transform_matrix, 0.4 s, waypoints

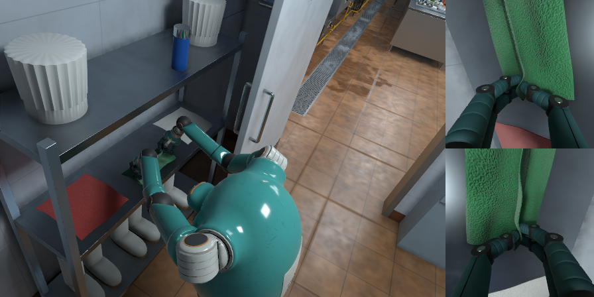R 587 -387 810, 40 7 -91, 90 18 41, 0, tips 0 -8 145, 12 5 147, -12 4 146. L 594 -176 807, 48 -19 -86, -79 33 -52, 0, tips 0 7 144, 12 -5 147, -12 -2 146. Camera -134 662 1950, 27 -72 -64, -86 -48 18
right matrix: -0.190 0.897 0.399 0.587 0.982 0.177 0.071 -0.387 -0.007 0.405 -0.914 0.810; gripper: 0.000; thumb: 0.000 -0.008 0.145; index: 0.012 0.005 0.147; middle: -0.012 0.004 0.146
left matrix: -0.380 -0.792 0.478 0.594 -0.925 0.326 -0.195 -0.176 -0.002 -0.516 -0.857 0.807; gripper: 0.000; thumb: 0.000 0.007 0.144; index: 0.012 -0.005 0.147; middle: -0.012 -0.002 0.146

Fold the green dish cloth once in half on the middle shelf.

right matrix: -0.193 0.896 0.399 0.600 0.981 0.181 0.067 -0.388 -0.013 0.405 -0.914 0.812; gripper: 0.030; thumb: 0.000 -0.023 0.145; index: 0.012 0.023 0.146; middle: -0.012 0.023 0.146
left matrix: -0.379 -0.767 0.518 0.606 -0.925 0.318 -0.206 -0.175 -0.007 -0.557 -0.830 0.811; gripper: 0.031; thumb: 0.000 0.024 0.146; index: 0.012 -0.023 0.146; middle: -0.012 -0.023 0.147
